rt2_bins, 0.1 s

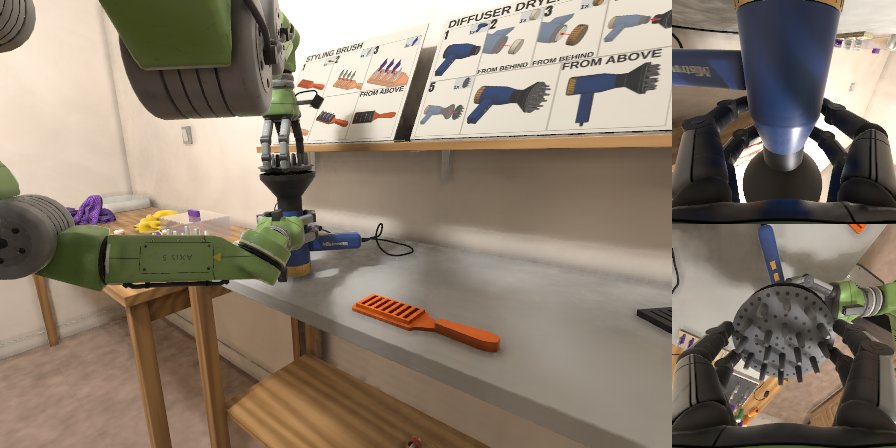R 542 171 246, 0 0 -100, -87 -49 0, 108, tips 19 -62 148, 18 62 147, -18 61 147, -18 -62 147. L 541 165 118, 83 56 0, -56 83 0, 68, tips 18 43 146, 18 -42 146, -18 -34 146, -18 35 146. Base. Camera -17 -416 293, 76 61 -22, 62 -78 -4

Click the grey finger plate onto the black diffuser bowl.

0 128 128 128 128 128 128 67 128 128 128 127 128 128 127 128 128 128 128 128 128 128 128 128 128 128 146 128 128 128 128 128 128 128 128 128 128 128 128 128 128 128
